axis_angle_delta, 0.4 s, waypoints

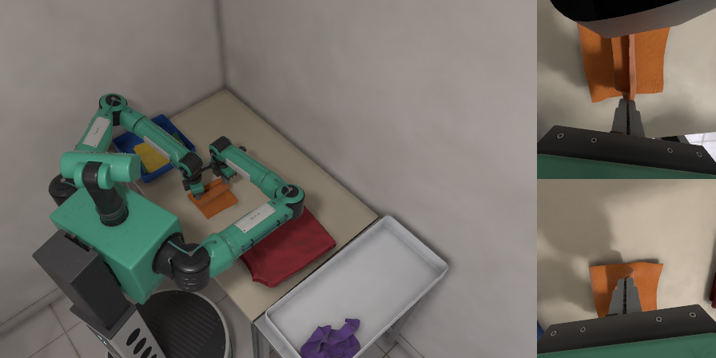R 558 7 81, 1 0 -100, -26 -96 0, 2. L 437 61 73, 0 0 -100, -57 -82 0, 2. Base. Camera -300 -748 1543, 52 33 -79, 53 -85 0

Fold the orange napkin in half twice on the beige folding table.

right position: -0.1 -0.2 -0.3; gripper: 0.5
left position: -0.1 -0.3 -0.3; rotation: 0.03 0.27 -0.96 0.3; gripper: 0.0
base: 0.0 0.0 0.0
